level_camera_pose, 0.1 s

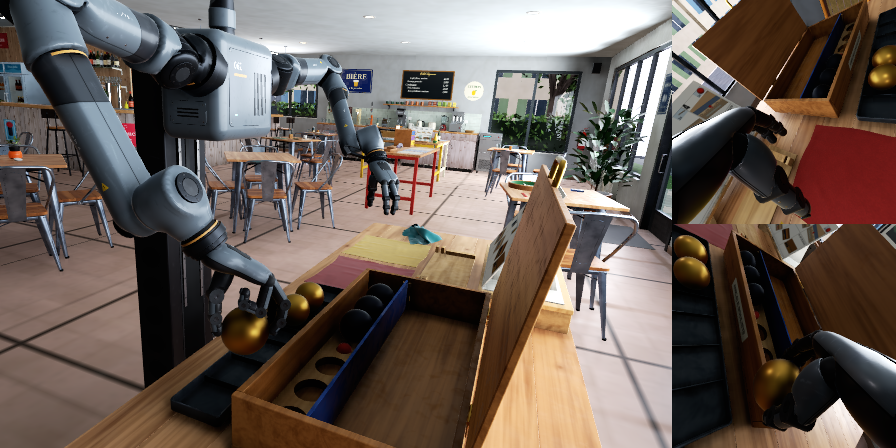R -123 325 588, -1 99 -12, 94 5 35, 66, tips 17 8 124, 28 91 125, 6 90 125, -13 42 57. L 147 272 1253, 0 100 0, -48 0 88, 89, tips 17 6 124, 28 -100 125, 6 -100 125, -13 -40 66. Base. Camera 495, 1 26 97, 100 -6 0
R469581397499599488594505535066t500500500i500500500m500500500r500500500 L537568563500600500452500588089t500500500i500500500m500500500r500500500 B500500500

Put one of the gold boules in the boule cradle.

R474580395500599484590507542051t504539492i498479499m500482497r500499500 Lt500499500i500501500
